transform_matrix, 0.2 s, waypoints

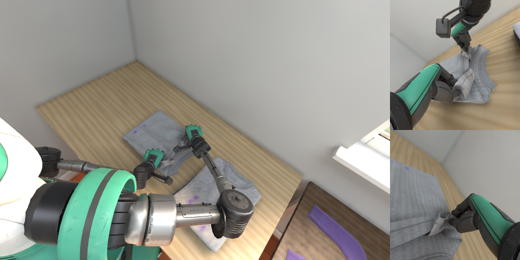R 528 -356 53, 36 10 -93, 89 27 38, 0, tips 17 38 124, 22 51 126, 4 48 125, -12 47 122, -28 48 109. L 363 -240 50, 29 -4 -96, -94 15 -29, 0, tips 16 -37 125, 22 -53 126, 1 -51 127, -12 -47 122, -28 -49 109. Base. Camera -64 -348 887, 61 -4 -79, 8 -99 11
right matrix: -0.288 0.886 0.363 0.528 0.958 0.271 0.097 -0.356 -0.012 0.375 -0.927 0.053; gripper: 0.000; thumb: 0.017 0.038 0.124; index: 0.022 0.051 0.126; middle: 0.004 0.048 0.125; ring: -0.012 0.047 0.122; little: -0.028 0.048 0.109
left matrix: -0.152 -0.944 0.292 0.363 -0.988 0.146 -0.044 -0.240 -0.001 -0.295 -0.956 0.050; gripper: 0.000; thumb: 0.016 -0.037 0.125; index: 0.022 -0.053 0.126; middle: 0.001 -0.051 0.127; ring: -0.012 -0.047 0.122; little: -0.028 -0.049 0.109
base: 0.000 0.000 0.000

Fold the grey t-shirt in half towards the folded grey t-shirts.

right matrix: -0.287 0.886 0.364 0.528 0.958 0.270 0.096 -0.357 -0.013 0.376 -0.927 0.050; thumb: 0.019 0.068 0.109; index: 0.019 0.030 0.116; middle: 0.005 0.041 0.121; little: -0.028 0.049 0.109
left matrix: -0.163 -0.944 0.288 0.363 -0.987 0.155 -0.051 -0.241 0.004 -0.292 -0.956 0.047; thumb: 0.019 -0.070 0.109; index: 0.019 -0.032 0.117; middle: 0.005 -0.040 0.120; little: -0.028 -0.050 0.109
